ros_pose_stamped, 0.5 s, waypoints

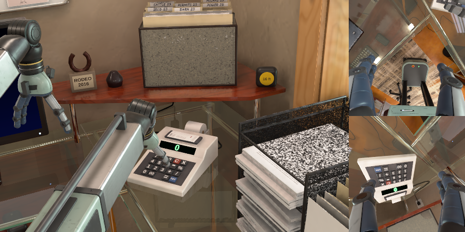R 809 -18 137, 51 29 -81, -6 95 31, 126, tips 0 -76 146, 12 74 147, -12 74 147. L 646 179 285, 0 0 -100, 0 -100 0, 126, tips 0 75 145, 12 -74 147, -12 -74 147. Camera -206 -553 813, 83 35 -44, 37 -93 -5
right_pose: {position: {x: 0.8095, y: -0.0181, z: 0.1368}, orientation: {x: 0.013, y: 0.951, z: 0.158, w: 0.265}}
right_gripper: {position: 0.1261}
right_thumb: {thumb_x: 0.0000, thumb_y: -0.0758, thumb_z: 0.1456}
right_index: {index_x: 0.0115, index_y: 0.0736, index_z: 0.1467}
right_middle: {middle_x: -0.0115, middle_y: 0.0736, middle_z: 0.1467}
left_pose: {position: {x: 0.6457, y: 0.1795, z: 0.2854}, orientation: {x: -1.000, y: -0.001, z: 0.000, w: 0.000}}
left_gripper: {position: 0.1261}
left_thumb: {thumb_x: 0.0000, thumb_y: 0.0751, thumb_z: 0.1454}
left_index: {index_x: 0.0115, index_y: -0.0741, index_z: 0.1465}
left_middle: {middle_x: -0.0115, middle_y: -0.0741, middle_z: 0.1465}

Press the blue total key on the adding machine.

right_pose: {position: {x: 0.7818, y: -0.0205, z: 0.1619}, orientation: {x: 0.013, y: 0.951, z: 0.158, w: 0.264}}
right_thumb: {thumb_x: 0.0000, thumb_y: -0.0749, thumb_z: 0.1456}
left_pose: {position: {x: 0.6457, y: 0.1795, z: 0.2853}, orientation: {x: -1.000, y: -0.001, z: 0.000, w: 0.000}}
